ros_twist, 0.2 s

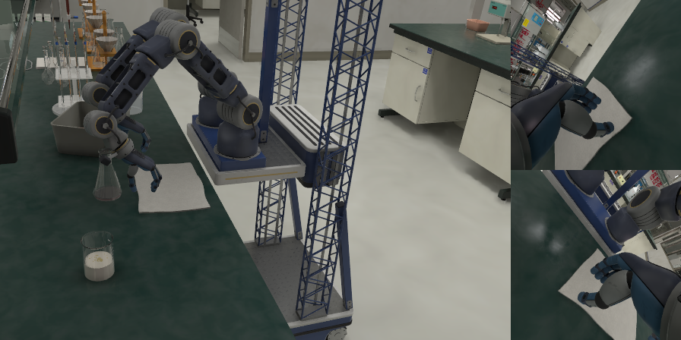R 550 134 930, 0 0 -100, -100 0 0, 38, tips 12 14 104, 18 65 105, 3 65 105, -10 65 102. L 558 393 923, 0 1 -100, 99 -12 0, 38, tips 12 -14 104, 18 -65 105, 3 -65 105, -10 -65 102. Camera 726 1671 1641, -32 -83 -45, -94 33 7

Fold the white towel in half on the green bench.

right_twist: {linear: {x: -0.004, y: 0.019, z: -0.063}, angular: {x: 0.00, y: 0.01, z: 0.39}}
right_gripper: {position: 0.038}
right_thumb: {thumb_x: 0.000, thumb_y: 0.000, thumb_z: 0.000}
right_index: {index_x: 0.000, index_y: 0.000, index_z: 0.000}
right_middle: {middle_x: 0.000, middle_y: 0.000, middle_z: 0.000}
right_ring: {ring_x: 0.000, ring_y: 0.000, ring_z: 0.000}
left_twist: {linear: {x: 0.005, y: -0.004, z: -0.045}, angular: {x: 0.01, y: 0.00, z: 0.43}}
left_gripper: {position: 0.038}
left_thumb: {thumb_x: 0.000, thumb_y: 0.000, thumb_z: 0.000}
left_index: {index_x: 0.000, index_y: 0.000, index_z: 0.000}
left_middle: {middle_x: 0.000, middle_y: 0.000, middle_z: 0.000}
left_ring: {ring_x: 0.000, ring_y: 0.000, ring_z: 0.000}
